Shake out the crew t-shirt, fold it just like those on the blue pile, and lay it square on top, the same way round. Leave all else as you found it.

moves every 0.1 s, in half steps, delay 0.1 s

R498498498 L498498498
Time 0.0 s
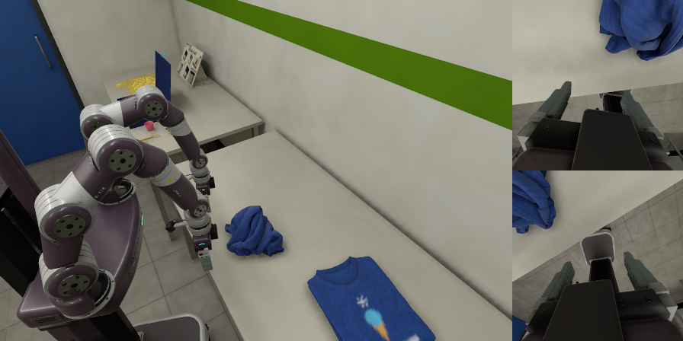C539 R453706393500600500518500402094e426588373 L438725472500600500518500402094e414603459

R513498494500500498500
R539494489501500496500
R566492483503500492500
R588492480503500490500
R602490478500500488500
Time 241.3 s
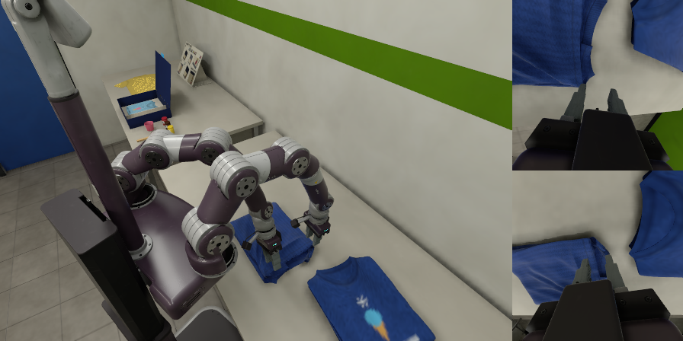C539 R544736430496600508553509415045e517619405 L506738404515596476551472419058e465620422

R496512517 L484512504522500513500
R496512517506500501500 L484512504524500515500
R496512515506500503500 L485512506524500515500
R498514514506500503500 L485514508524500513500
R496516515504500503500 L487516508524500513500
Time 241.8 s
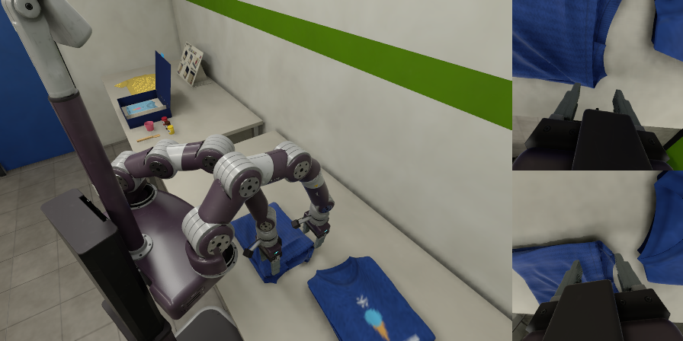C539 R544740434493599512552514416062e518623406 L502741406503600495553494415062e467622416

R496516513504500501500 L489516508524500513500
R495514511504500501500 L489514506524500513500
R497510508504500501500 L491510505520500511500
R497506506504500501500 L493506505515500506500
R499502504 L494502503508500503500
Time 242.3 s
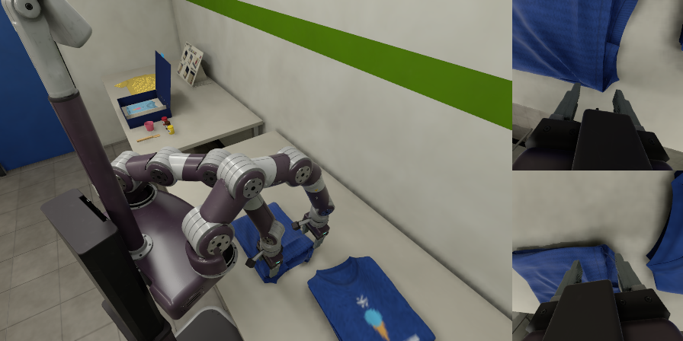C539 R543744437490598515552518417062e519628407 L500745407491599514552517416062e468630409

hold
hold
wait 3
L496500499
hold
hold
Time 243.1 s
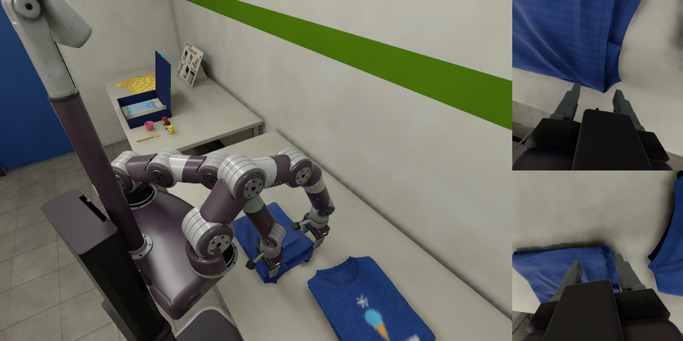C539 R543745437490598516552519417062e519629407 L500745407490598517552519417062e468631408

hold
R498506498500500500505 L500506498498500500515
R497514496 L499514494
R497524494 L499522492498500498500
R497528494502500500500 L501526490
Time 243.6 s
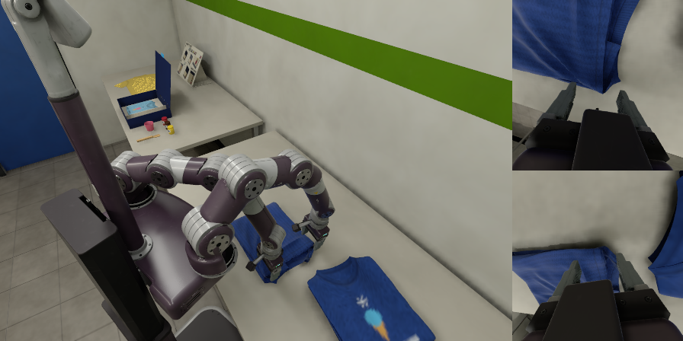C539 R543747437490598516552519417067e519630407 L500748407490598516552519417077e468633408

R497530494502500502500 L501530490498500498500
R497532496502500502500 L501534490498500498500
R498534498 L499534494
R496532503 L498532498
R496524503 L496526501
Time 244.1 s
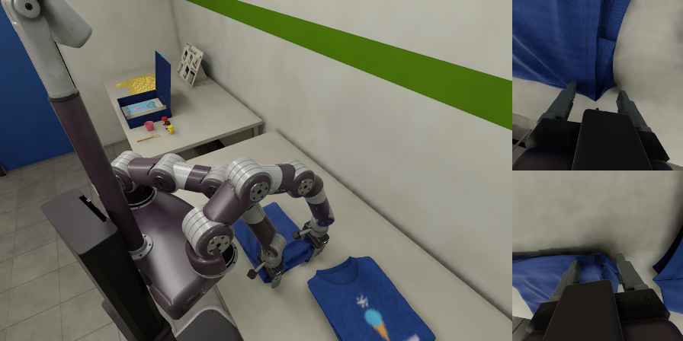C539 R543756436489598517552521417067e521638407 L501756405491598515552517416077e469641407

R498516500 L496516501
L498506500
R498502500
hold
hold
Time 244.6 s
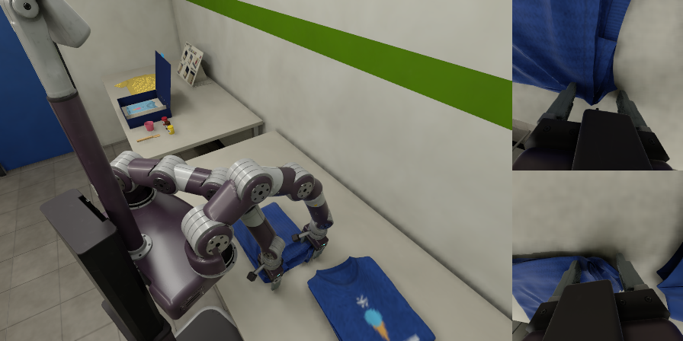C539 R543759436489598517552520417067e522642407 L501759405492599514552517416077e469644407

R493502507508500503492 L491504509506500503492
R490502513513500508500 L488504516511500507500
R492502513511500507492 L488504516
L489504512504500503492
R495504507502500500497 L489506512
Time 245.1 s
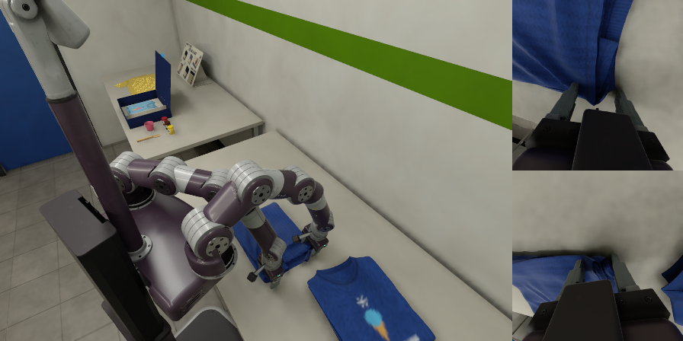C539 R542759438486596523551527418052e522643406 L500759406489598518552521417062e469645407

L493504507504500501493
hold
R497502504502500502500 L497504504
hold
hold
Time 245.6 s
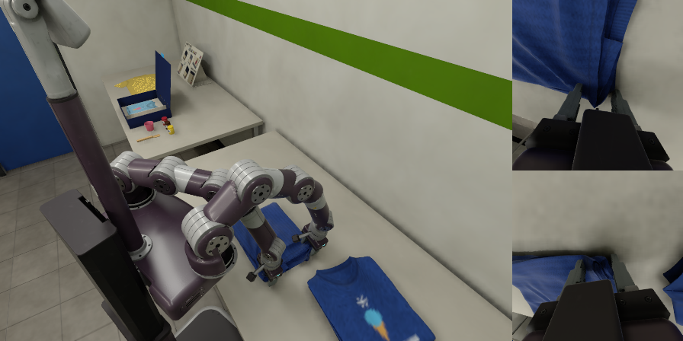C539 R542759438486596523551527418049e521643406 L499759406489598519552522417055e469645407

R493504509511500507492 L492504513511500507492
R492502513518500512500 L489504520517500510500
R494504513515500508493 L492504515513498508492
hold
hold
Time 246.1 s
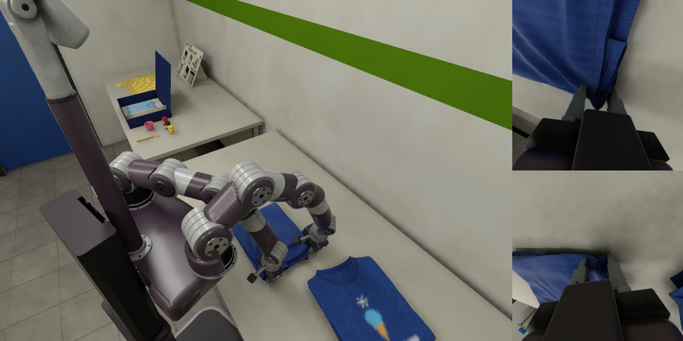C539 R541759439481593530550536421036e522645404 L498759408484595525551530419041e469648406

L497506508502500500497
hold
hold
R499504506502500502504 L497504506
hold
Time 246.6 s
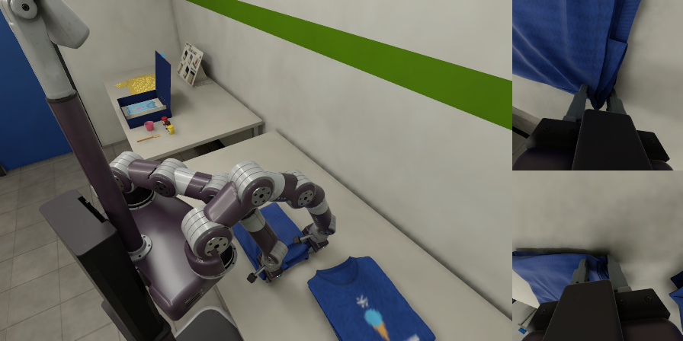C539 R541759439481593530549536421036e522645404 L498759408485596525550530419038e469648406

R499506506504500501490 L497504508506500503490
R495506509509500505490 L494504513513500508490
R493506511511500507490 L494502513515500508490
R495504509509500505490 L493504511511500507490
R495506509504500501490 L497502504504500501490
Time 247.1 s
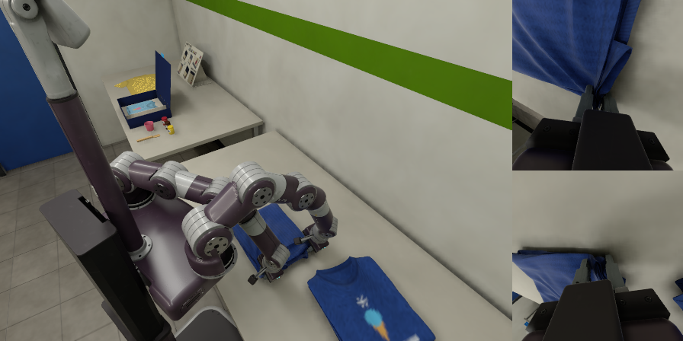C539 R541759440478591535548541423021e523646403 L497759410480592533549538421020e469651405

R499502504502500500490 L497502504502500500490
R499502504500500500490 L498502502500500500493
R499502504502500500490 L500504500500500500493
R498500500502500500493 L500504500500500498494
R500500498500500500493 L500504500498500498494
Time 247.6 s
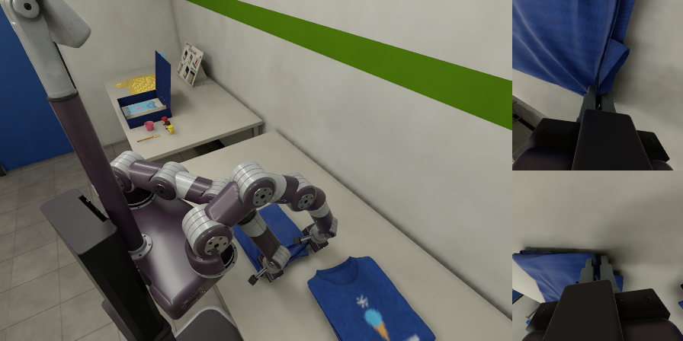C539 R540759441478591536548542423014e523647403 L497759410479592534549540422012e468652404

R500502500500500500494 L498504498498500498494
R498502500500500500495
R498502498500500498495
hold
hold
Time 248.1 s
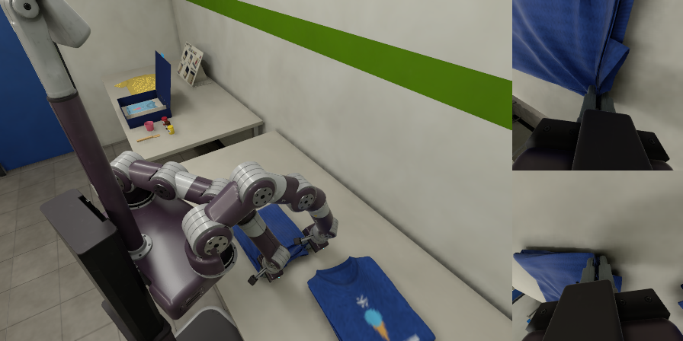C539 R540759441478590537548543423010e523648402 L497759410480592535549540422012e468652404

R500500500 L500502500
R498492500498500498500 L498494502496500499500
R495480505496500497500 L497482504494500497500
R493464509491500495500 L493470507491500495500
R491454511487500494500 L491458509487500494500
R490450513487500492500 L486450514487500494500
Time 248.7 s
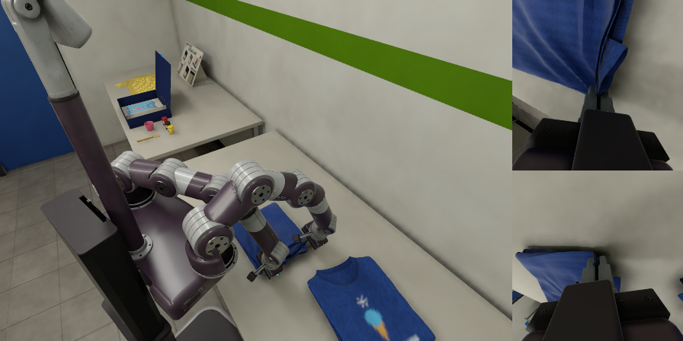C539 R540755442479592534549540422009e521643404 L497756411481593531549536421009e469646405

R488452516489500493500 L484450516489500493500
R490460515491500495500 L485460512491500495500
R493472511494500497500 L491472509
R497486504 L495484505498498498500
hold
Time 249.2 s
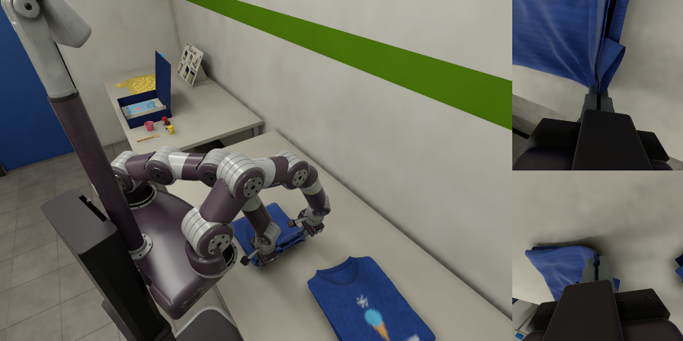C539 R538745446485596525550530419009e517631409 L494745414487596523551526418009e468630410

L498498498500500500500
hold
R498496500
hold
hold
